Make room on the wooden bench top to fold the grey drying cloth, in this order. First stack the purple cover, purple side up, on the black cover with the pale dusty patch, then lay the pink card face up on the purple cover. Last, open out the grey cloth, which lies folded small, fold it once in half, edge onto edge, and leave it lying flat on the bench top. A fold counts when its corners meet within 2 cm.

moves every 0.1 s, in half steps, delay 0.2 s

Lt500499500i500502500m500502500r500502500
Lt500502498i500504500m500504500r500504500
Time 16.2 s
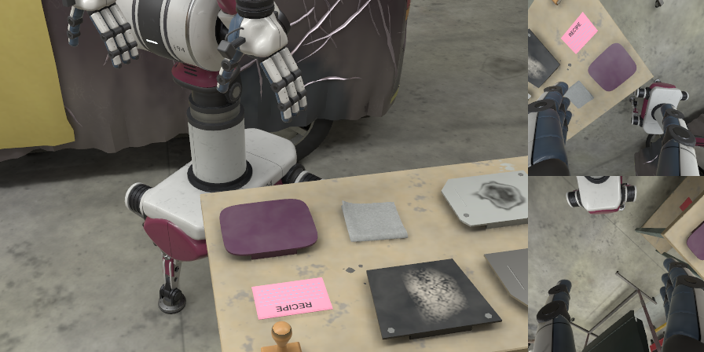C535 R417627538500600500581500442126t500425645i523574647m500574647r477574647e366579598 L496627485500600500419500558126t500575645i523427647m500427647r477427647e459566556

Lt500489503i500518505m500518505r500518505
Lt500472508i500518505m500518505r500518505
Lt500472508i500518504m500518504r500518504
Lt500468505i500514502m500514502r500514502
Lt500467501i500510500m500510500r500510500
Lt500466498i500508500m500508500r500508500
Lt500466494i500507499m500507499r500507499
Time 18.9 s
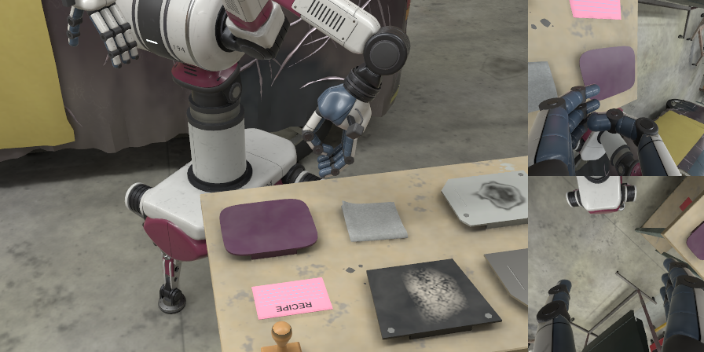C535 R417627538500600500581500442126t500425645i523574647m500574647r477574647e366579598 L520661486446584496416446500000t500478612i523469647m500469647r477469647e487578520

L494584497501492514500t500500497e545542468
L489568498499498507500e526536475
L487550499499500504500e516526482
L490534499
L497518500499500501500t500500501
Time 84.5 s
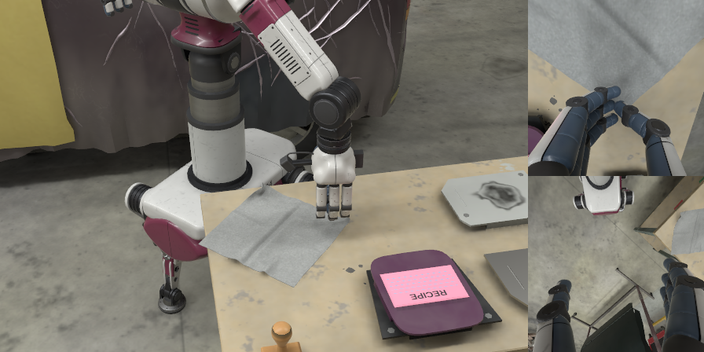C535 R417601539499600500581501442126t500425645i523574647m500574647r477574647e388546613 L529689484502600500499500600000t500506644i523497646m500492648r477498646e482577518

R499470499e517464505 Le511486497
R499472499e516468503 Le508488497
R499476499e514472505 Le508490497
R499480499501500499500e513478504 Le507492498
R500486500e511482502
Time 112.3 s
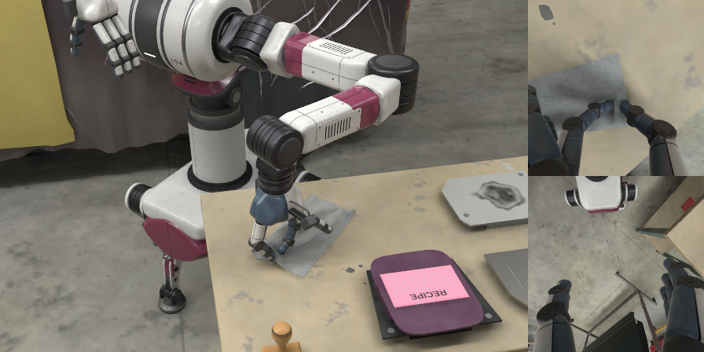C535 R417633538500600500581500442126t500425645i523574647m500574647r477574647e375572606 L503696464500600500418500442006t500513645i523397629m500489647r477402633e559641520

L500502500t500495500m500506499
Lt500494500m500507499
Lt500497499m500505498
Lt500493497i500502502m500512495r500497497
Lt500489495i500506505m500518492r500500499
Lt500487494m500520490r500503503
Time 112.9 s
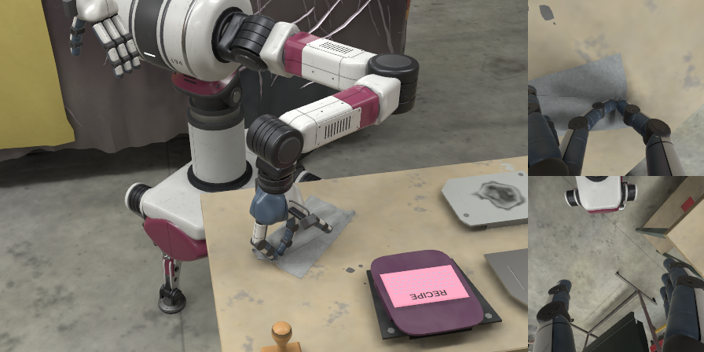C535 R417633538500600500581500442126t500425645i523574647m500574647r477574647e375572606 L503696464500600500418500442000t500510646i523397629m500493648r477402633e559641520

Li500506505r500505504
Li500506505r500504503
Li500506505r500504503
Li500507505r500504502
Li500506504r500503502
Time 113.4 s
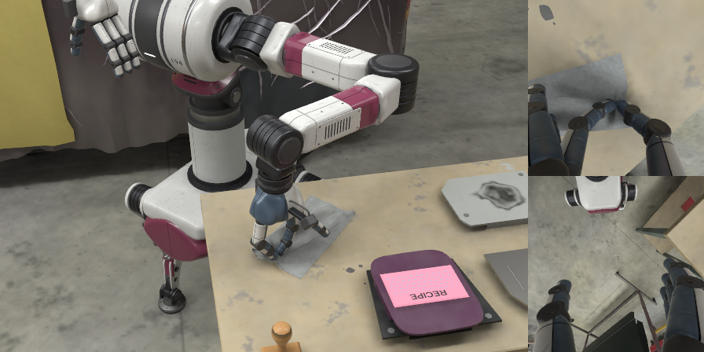C535 R417633538500600500581500442126t500425645i523574647m500574647r477574647e375572606 L503696464500600500418500442000t500510646i523405635m500493648r477407638e559641520

hold
Li500504502r500505503
Li500504502r500503502
L501502499i500504502
L504498498501498501500i500505503r500502501
L505494497501496501500i500505502r500501500
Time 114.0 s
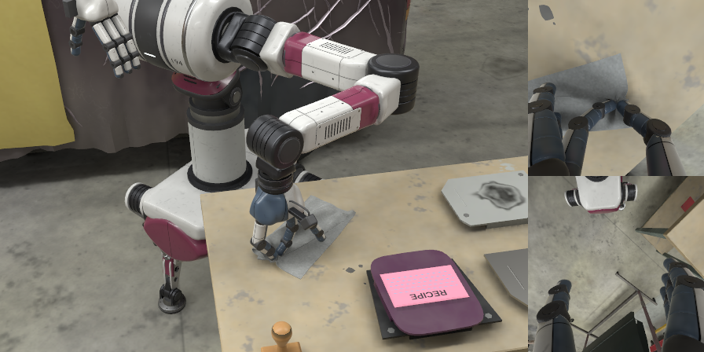C535 R417633538500600500581500442126t500425645i523574647m500574647r477574647e375572606 L503696464500600500418500442000t500510646i523414641m500493648r477414641e559641520

L507488495500494500500i500504502
L508484494500494500500r500502501
L508486494500496500500i500503501r500504502
L507490495500496500500
hold
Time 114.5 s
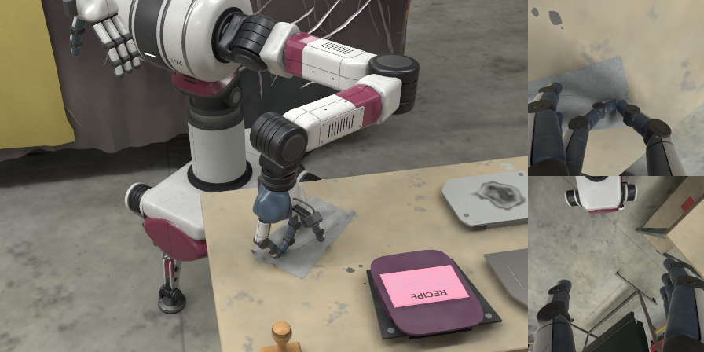C535 R417633538500600500581500442126t500425645i523574647m500574647r477574647e375572606 L504693463500600500421500439000t500510646i523419644m500493648r477415642e560641520

Lr500502501
Lr500502501
hold
hold
Lr500501500
hold
Lr500501500
Lr500501500
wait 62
L504498496500496500500
L509498492500492500500
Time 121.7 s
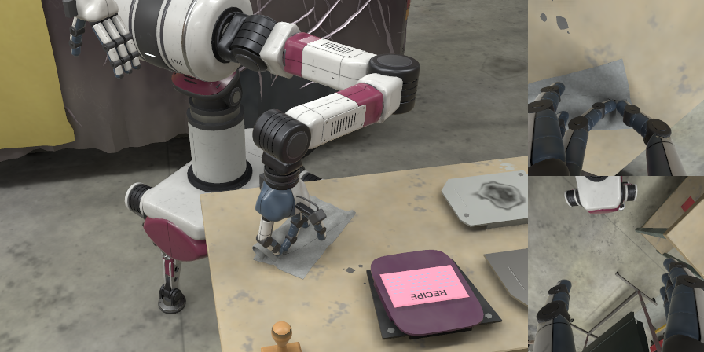C535 R417633538500600500581500442126t500425645i523574647m500574647r477574647e375572606 L505692463500600500422500438000t500509646i523422645m500493648r477422645e560641520

L516496488500486500500
L520496486500482500500
L524498482500478500500
L527502482500476500500
L526506483499476499500
